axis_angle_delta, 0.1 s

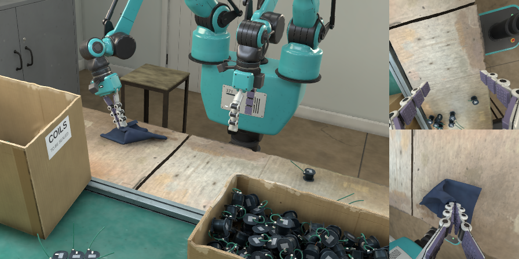R 515 -293 802, 3 42 -91, -7 -90 -42, 2. L 538 121 920, 0 0 -100, -100 3 0, 116. Camera 1668 433 1480, -83 -33 -45, -40 91 6

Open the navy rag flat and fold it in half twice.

right position: 0.0 0.0 0.0; rotation: 0.99 0.10 0.11 0.1; gripper: 0.1
left position: 0.0 0.0 0.0
